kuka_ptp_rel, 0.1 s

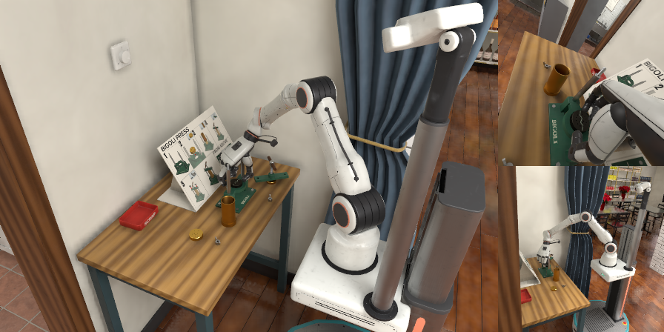R joints 39 40 89 23 74 -139, 581 -254 926, -1 3 -100, 59 81 2, 31, tips 23 30 157, 23 103 159, 9 62 105, -14 57 94, -30 56 85. Torso joints 582. Base. Camera -30 911 1889, 36 -75 -55, -90 -43 0

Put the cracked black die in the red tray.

GRIP(27.4)
SET_thumb({thumb_x 1.5, thumb_y 7.1, thumb_z -4.6})
